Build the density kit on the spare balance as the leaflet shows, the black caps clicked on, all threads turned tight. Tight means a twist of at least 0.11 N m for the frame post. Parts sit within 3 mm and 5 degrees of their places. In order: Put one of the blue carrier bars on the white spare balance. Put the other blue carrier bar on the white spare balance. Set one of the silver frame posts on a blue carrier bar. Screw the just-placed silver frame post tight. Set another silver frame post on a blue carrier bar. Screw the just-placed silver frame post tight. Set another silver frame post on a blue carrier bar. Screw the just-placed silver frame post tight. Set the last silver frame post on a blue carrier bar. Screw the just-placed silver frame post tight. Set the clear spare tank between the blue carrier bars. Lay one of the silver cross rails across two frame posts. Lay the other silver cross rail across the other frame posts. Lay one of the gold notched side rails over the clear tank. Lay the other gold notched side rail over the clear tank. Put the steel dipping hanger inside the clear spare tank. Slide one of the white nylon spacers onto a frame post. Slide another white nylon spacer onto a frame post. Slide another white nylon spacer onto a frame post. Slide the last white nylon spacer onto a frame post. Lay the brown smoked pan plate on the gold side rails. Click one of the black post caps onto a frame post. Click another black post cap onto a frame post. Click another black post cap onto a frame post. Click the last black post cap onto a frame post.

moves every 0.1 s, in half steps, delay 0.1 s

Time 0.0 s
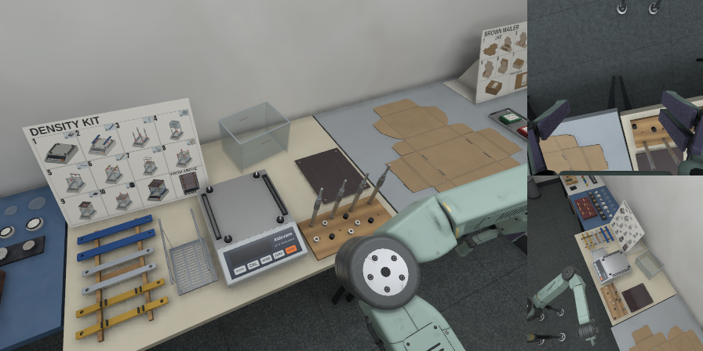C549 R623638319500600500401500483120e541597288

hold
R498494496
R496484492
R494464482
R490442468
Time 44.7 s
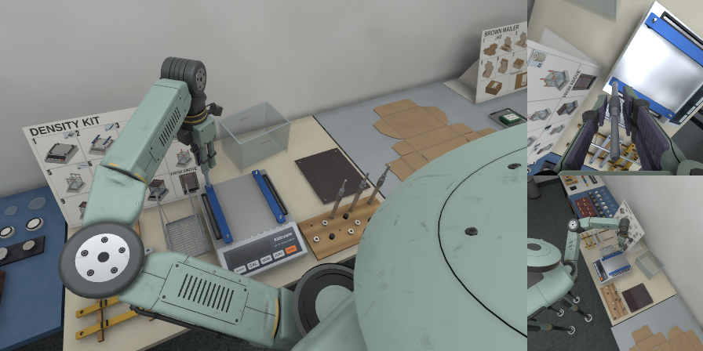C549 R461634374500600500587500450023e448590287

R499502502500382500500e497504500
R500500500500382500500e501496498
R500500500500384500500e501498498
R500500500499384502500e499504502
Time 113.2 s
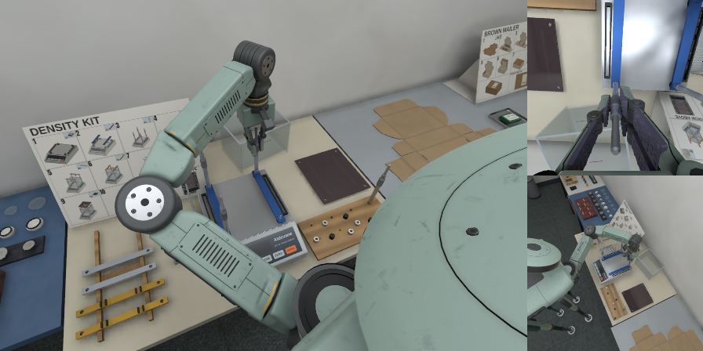C549 R496633389501600499405500467013e453600316

R500502500500598500510
R499500502500520500500
R499500502500430500500
R500500497500388500500
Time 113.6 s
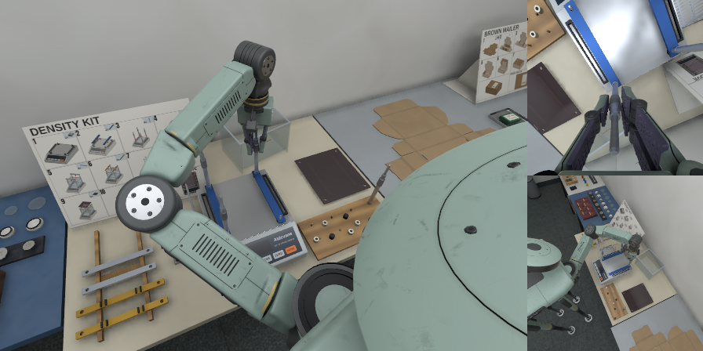C549 R496633390500600499400500493024e453599315

R501500498500382500500
R500500500500384500500e511456480
R500500500500382500500e509470486
R500500500500382500500e505486494
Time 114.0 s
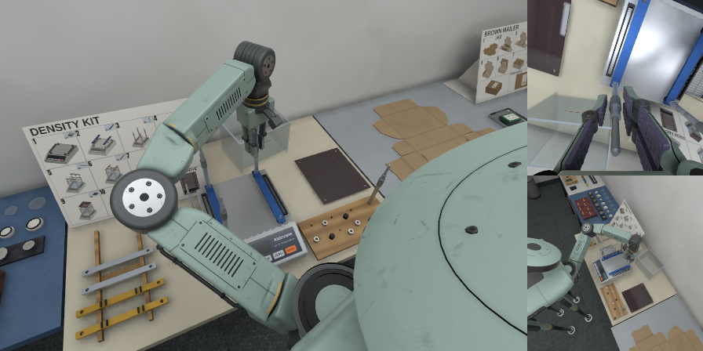C549 R496633389500600500443500418023e455591312

R499500502500384500500e501498498
R499498502500382500500e501496498
R500500500500384500500e499504502
R501500498499384502500e500500500
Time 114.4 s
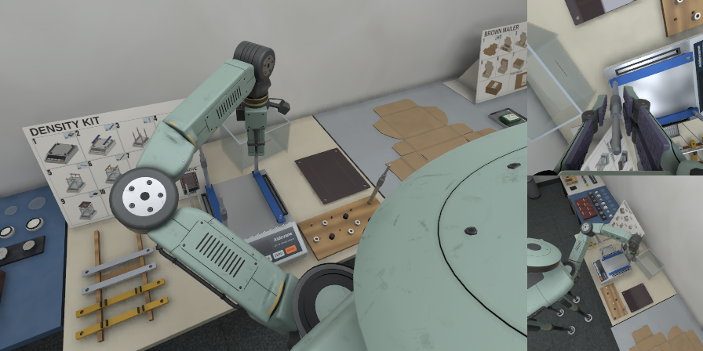C549 R496633389500600500528500404023e455591311

R500500500498384499500e499502502
R500500500500384500500e499502502
R500502500499382502500e500500500
R500500500499384502500e503496500
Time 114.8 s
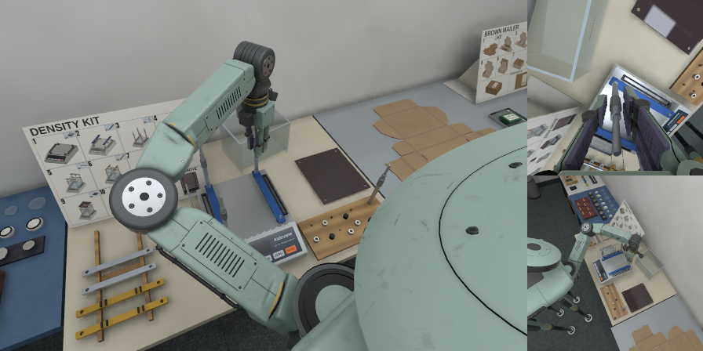C549 R496633389500600500587500450023e455591311

R500498500500382500500e501496498
R500500500500382500500e497504500
R500500500500382500500e501498498
R500500500500384500500e499504502
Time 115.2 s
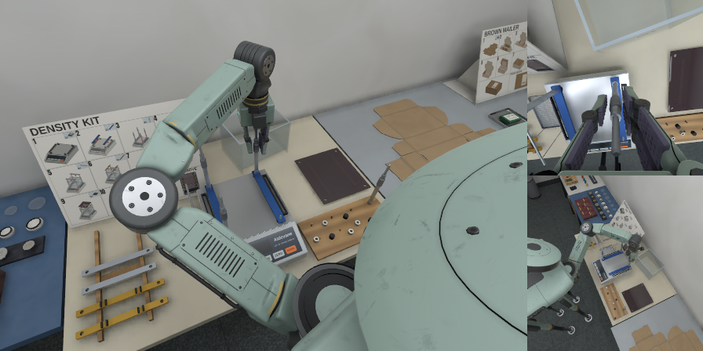C549 R496633389500600500588500547023e455590311

R500500500500384500500e499502502
R500502500498384499500e502498501
R500500500497386500500e500502503
R500500500499386502500e502500501
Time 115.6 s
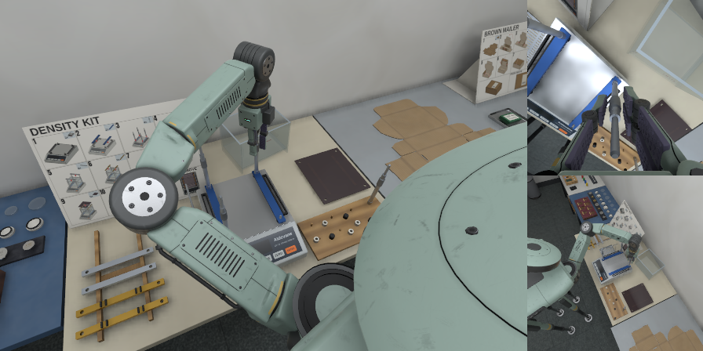C549 R496633389501600499520500598023e455591312

R500500500500384500500e504490495
R500500500500384500500e503492497
R500500500499390502500
R500500500499432502500
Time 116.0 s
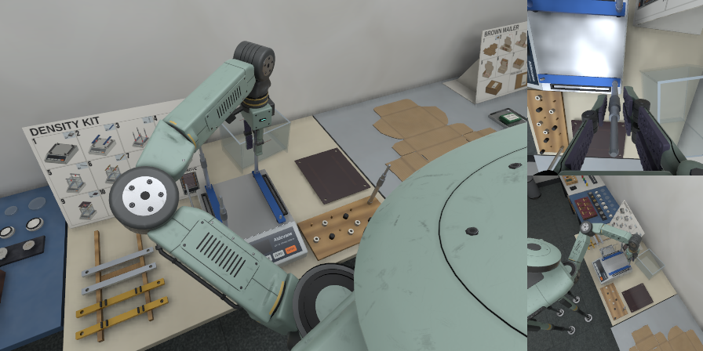C549 R496633390501600500448500585023e455589311

R500498500500474500500
hold
hold
R500500500500550500485e490526510
